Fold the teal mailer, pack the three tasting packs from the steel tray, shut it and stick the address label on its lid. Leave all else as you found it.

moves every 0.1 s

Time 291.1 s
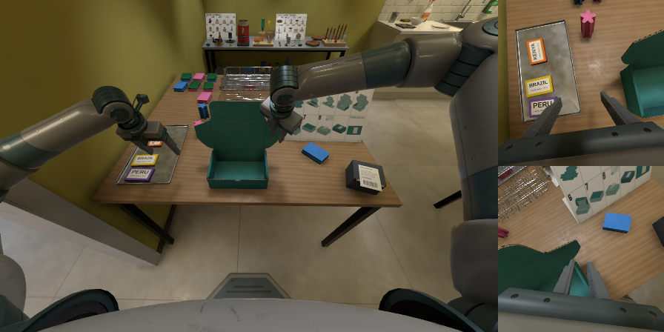C550 R531608378509593537572520433030e605526331 L416621368501596529600500499106e356573292 E500550

R506486505489516509500 L451504493489501500500
R506485506489516510500 L452504492489501500507
R506484506489516510500 L455504492490500501500e492491489
R507485506489516510500 L459507493491500501504
R507485506489516509500 L464511495492500501500
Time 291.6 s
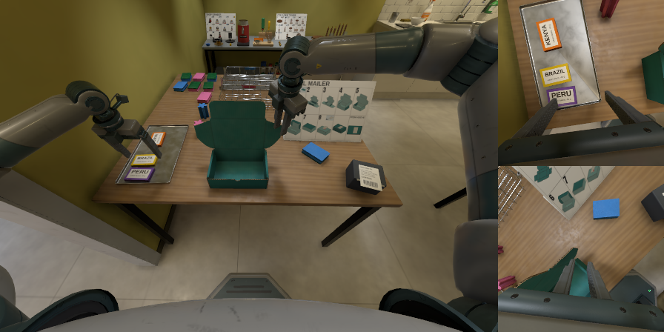C550 R533602381502598519550515415030e608525330 L396624365501599514600499498117e351570285 E500550

R507486506489516509500 L467515495493500501507
R505486507490516509500 L469517495493500501500
R504487509490516509500 L470517496494500501500
R503491511489515509500 L475516497494500501500
R502495513489515509500 L480514498495500501500
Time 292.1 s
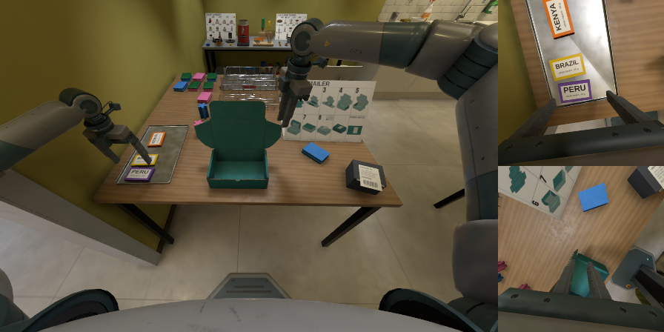C550 R535597385491600503527505404030e609527330 L383631364501600503600499497124e350570283 E500550

R501499516489515509500 L487514499
R501500517490516509500 L491514499
R501500517490516510500 L493515499499500500500
R501499516491515509500 L494513499
R501499511493510506500 L497509499
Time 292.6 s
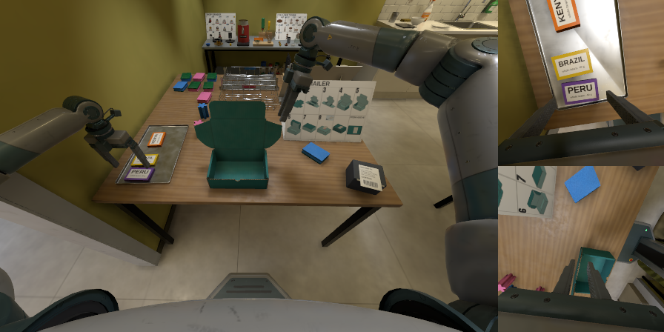C550 R535597393476597490504491400030e606533332 L378638364501600501600499497124e350572282 E500550

R501499505497505503500
hold
hold
hold
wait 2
R501499499
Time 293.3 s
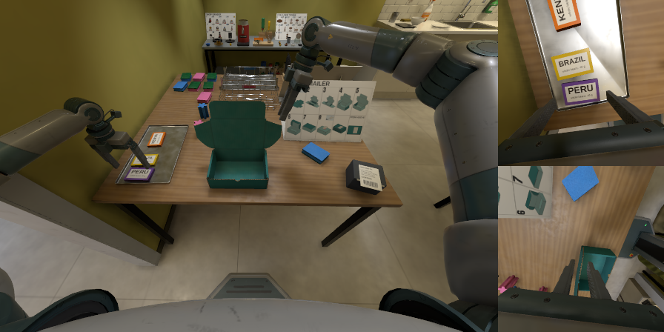C550 R535597394475596490502490401030e605534333 L378639364501600501600499497124e350573282 E500550

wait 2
L500509500
L500519500
R501499499 L501525499
L501524499
L501520498
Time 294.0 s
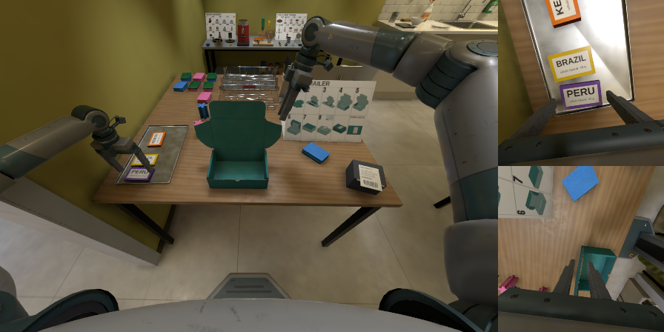C550 R535597394475596490502490401030e605534333 L378646364501600501600499497124e351575282 E500550

L501517498
L500515498
L500513498
hold
L501503499
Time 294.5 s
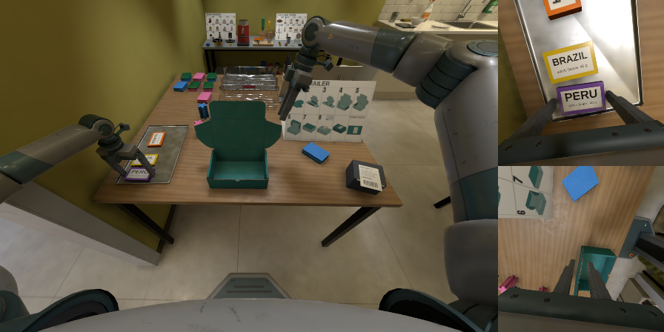C550 R535597394475596490502490401030e605534333 L378653363501600501600499497124e351578282 E500550

hold
L501499499500500500495
hold
L501499499500500500495
hold
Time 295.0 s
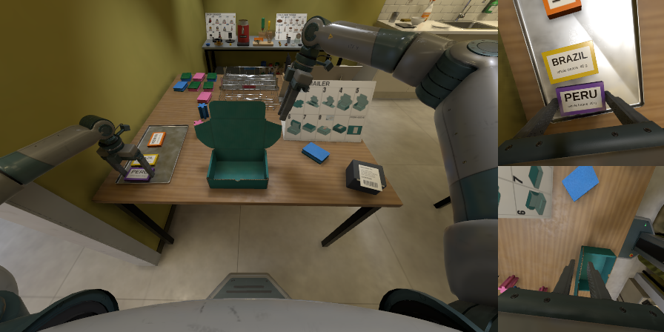C550 R535597394475596490502490401030e605534333 L378654363501600501600499497114e351578282 E500550

L501498499500500501495
hold
L501498499500500500495
hold
L501499499500500500495
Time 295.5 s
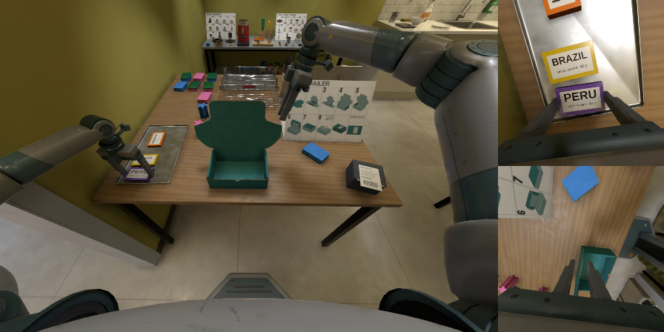C550 R535597394475596490502490401030e605534333 L378654363501600500600500497109e352578282 E500550

hold
L501499499500500500505
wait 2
L502489500
L504480500e500491504
L509471500
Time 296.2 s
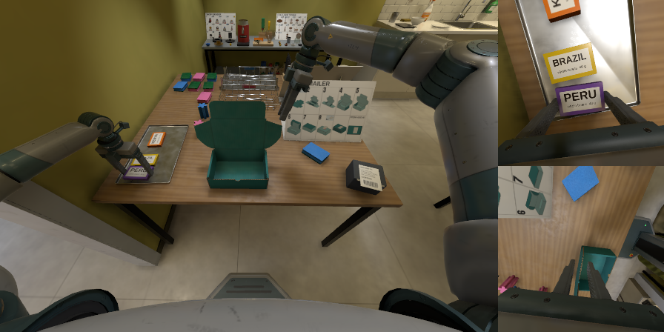C550 R535597394475596490502490401030e605534333 L379650364501600500600499497109e351577282 E500550

L515469498
L524467498
L533465499
L541467500
L546470501
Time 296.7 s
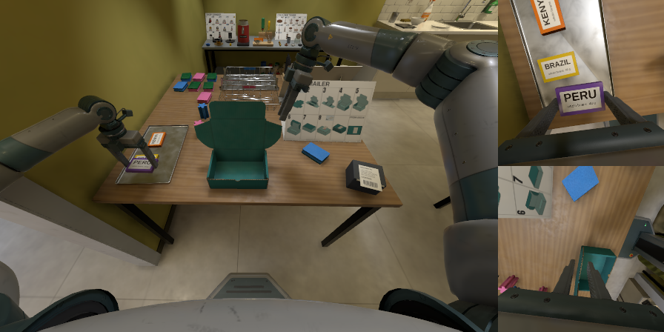C550 R535597394475596490502490401030e605534333 L391636364500600501600500497109e352574286 E500550

L550475500
L553478500500499500500
L555482499
L557484499e523501532
L558486500
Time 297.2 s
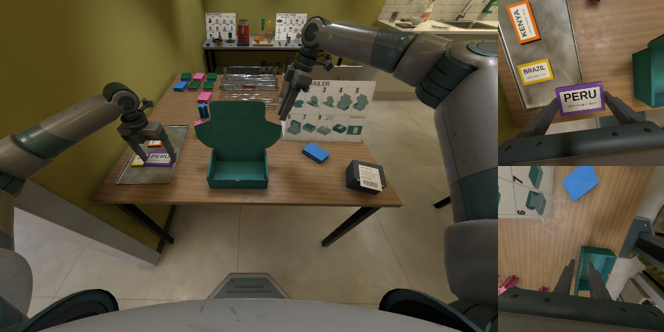C550 R535596394475596490502490401030e605533333 L415628364500600501600500498109e360574297 E500550

L559488501
L560491502500499500500
L560495503e534499535
L560497502e534494534
L560497501
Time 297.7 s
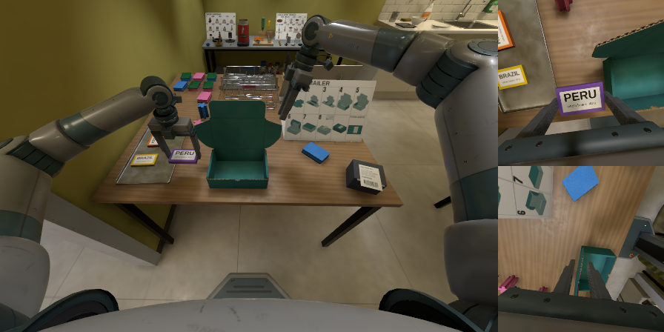C550 R535596394475596490502490401030e605533333 L440625366499600501600501500109e373573312 E500550

L561498499500500499500
L562499498e541497531
L562502498500499499500e541491529
L559504500
L556505501
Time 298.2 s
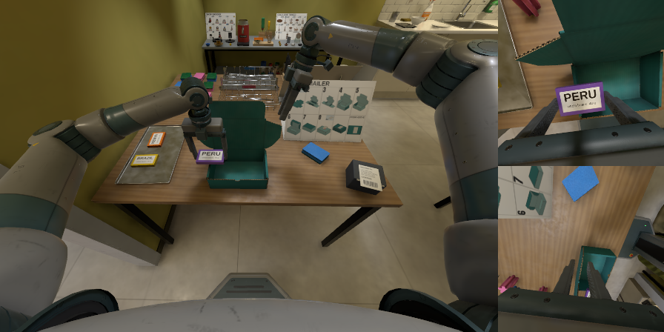C550 R535597394474596490502490401030e605534333 L467626366500600500600500500109e390571326 E500550

L553507502
L548512502
L543518500
L534523500
L526526500
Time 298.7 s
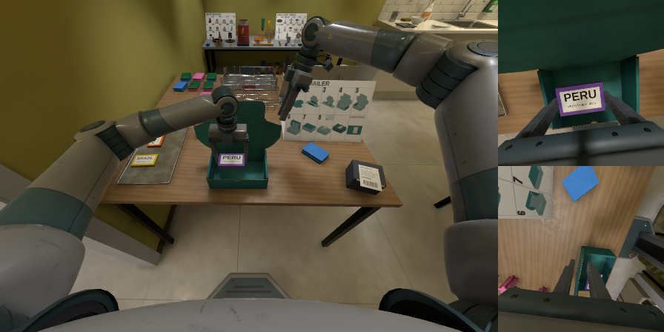C550 R535597393474596490502490401030e604534333 L486634367500600500600500500109e407576333 E500550

L519528500
L513529499501499500500e513514501
L509529498
L505527498
L501525498
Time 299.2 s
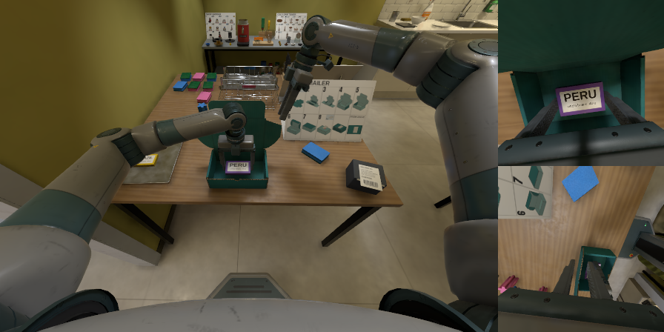C550 R535596393474596490502490401030e604533333 L491646367500600501600500501109e413582333 E500550

L499521499
L498516499
L499512499
L499508499
hold
